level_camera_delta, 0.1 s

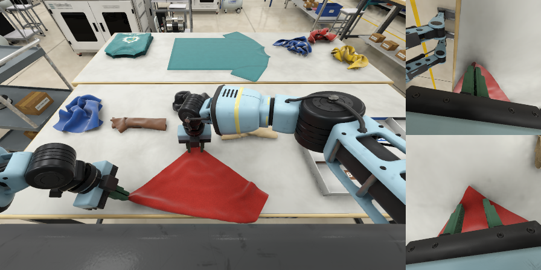R -29 524 339, -1 100 0, 100 1 5, 38. L -240 490 149, 31 95 0, 0 0 100, 2. Base. Head 0 52. Camera 1359, 0 79 62, 100 0 0

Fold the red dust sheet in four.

R500504500 L500500500500500500498 E500500
